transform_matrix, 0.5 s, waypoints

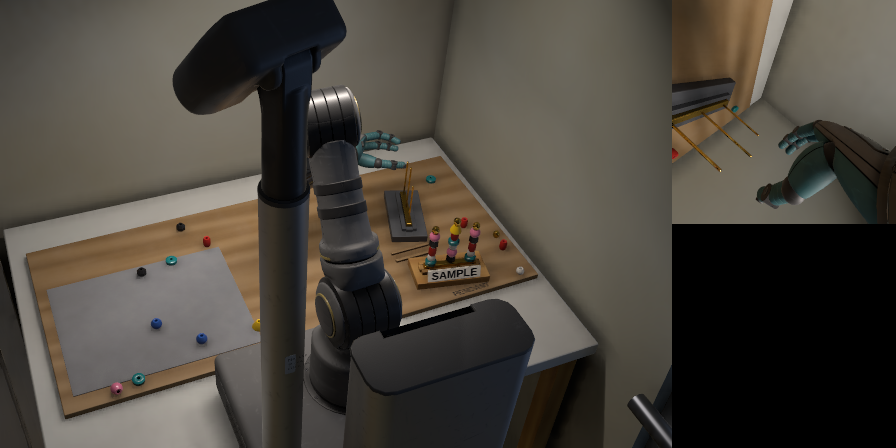R 449 -254 176, -29 -93 -21, 96 -28 -7, 55, tips 13 6 105, 20 73 106, 5 75 106. Base. Camera -686 390 1160, 67 -31 -67, -38 -92 5
matrix: -0.007 0.958 -0.287 0.449 0.222 -0.278 -0.935 -0.254 -0.975 -0.070 -0.211 0.176; gripper: 0.055; thumb: 0.013 0.006 0.105; index: 0.020 0.073 0.106; middle: 0.005 0.075 0.106
base: 0.000 0.000 0.000

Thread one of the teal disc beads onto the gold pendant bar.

matrix: 0.186 0.816 -0.547 0.426 0.425 -0.569 -0.704 -0.293 -0.886 -0.101 -0.453 0.183; gripper: 0.039; thumb: 0.013 0.014 0.104; index: 0.020 0.067 0.105; middle: 0.005 0.067 0.105
